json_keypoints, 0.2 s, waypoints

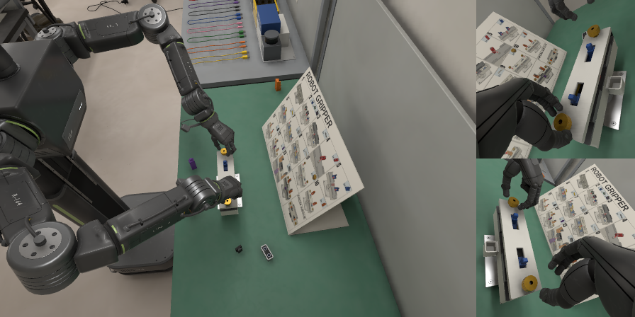R 561 -226 176, -1 0 -100, 72 69 0, 28, tips 13 19 104, 20 60 106, 6 59 105, -9 34 55, -18 33 50. L 552 -23 132, 0 0 -100, -79 62 0, 29, tips 13 -18 104, 20 -60 105, 6 -59 105, -8 -34 54, -18 -33 49. Base. Camera 614 -592 912, -2 56 -83, 100 -7 -7
{"right": {"points": [561.4, -225.9, 296.3, 543.4, -242.4, 176.4, 578.1, -209.2, 176.3], "thumb": [12.8, 18.8, 104.5], "index": [20.2, 59.7, 105.6], "middle": [5.5, 59.2, 104.9], "ring": [-8.5, 34.2, 54.9], "little": [-18.3, 32.5, 49.8]}, "left": {"points": [552.2, -22.7, 251.8, 532.8, -8.1, 131.8, 571.2, -38.4, 131.8], "thumb": [13.2, -17.9, 104.3], "index": [19.6, -59.6, 105.5], "middle": [5.9, -59.4, 105.0], "ring": [-8.4, -33.6, 53.9], "little": [-18.3, -33.0, 48.9]}, "base": [0.0, 0.0, 0.000]}

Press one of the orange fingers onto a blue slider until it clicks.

{"right": {"points": [560.7, -226.3, 295.9, 542.9, -242.4, 175.9, 577.8, -209.1, 176.0], "thumb": [12.9, 19.0, 104.5], "middle": [5.5, 59.2, 105.6], "ring": [-8.5, 34.1, 54.4], "little": [-18.0, 32.6, 48.5]}, "left": {"points": [551.7, -22.9, 282.1, 532.2, -8.3, 162.2, 570.3, -38.3, 162.1], "thumb": [13.2, -18.9, 104.3], "index": [19.5, -59.5, 105.5], "middle": [5.9, -59.5, 104.9], "ring": [-8.4, -33.7, 54.3], "little": [-17.3, -33.0, 49.9]}, "base": [-0.1, 0.1, 0.001]}
